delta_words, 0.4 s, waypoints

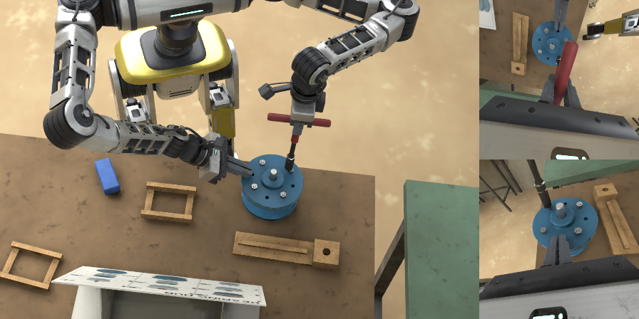R 104 1571 960, 84 55 -1, -1 0 -100, 3. L 207 1391 973, -1 100 0, 10 0 99, 17. Base. Camera 2466, 5 84 53, 100 -6 0

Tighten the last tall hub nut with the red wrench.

R left 1 down 6 tipleft 1 open 3 L right 4 down 2 near 2 ccw 10 close 17 B500500500
